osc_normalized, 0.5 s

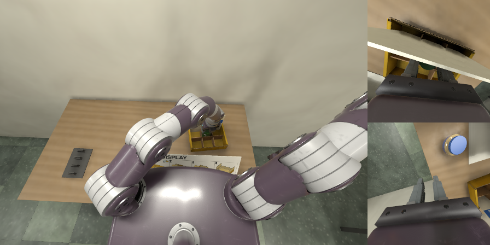R 207 -413 160, 0 0 -100, 16 99 0, 24. L 445 -129 87, 14 4 -99, 28 -96 0, 45. Base. Camera 9 -1 909, 51 2 -86, 3 -100 0

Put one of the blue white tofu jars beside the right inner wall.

[0.000, 0.000, 0.000, 0.000, 0.000, 0.000, 0.48, -0.002, -0.006, 0.036, -0.012, 0.002, 0.000, -0.32, 0.000, 0.000, 0.000]
